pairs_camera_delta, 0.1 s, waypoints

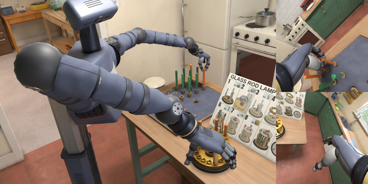R 201 196 734, 11 86 49, 99 -8 -8, 96, tips 15 -12 123, 21 106 124, 4 106 125, -13 107 122, -28 104 102. L 425 -149 1653, 11 86 50, -92 28 -29, 5, tips 15 -35 124, 24 -56 126, 6 -55 125, -10 -40 61, -21 -40 54. Base. Camera 892, -11 -86 -49

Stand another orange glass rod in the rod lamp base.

R: position x=+0 y=+0 z=+0 | L: position x=-4 y=-33 z=-19 rotation rx=+0.0 ry=+0.0 rz=+0.0 grip=-5 thumb thumb_x=+1 thumb_y=-12 thumb_z=-3 index index_x=-2 index_y=+8 index_z=-3 middle middle_x=-1 middle_y=+5 middle_z=-2 ring ring_x=+0 ring_y=-1 ring_z=-4 little little_x=+0 little_y=+0 little_z=-2 | base forward=+0 left=+0 turn_left=-0.1
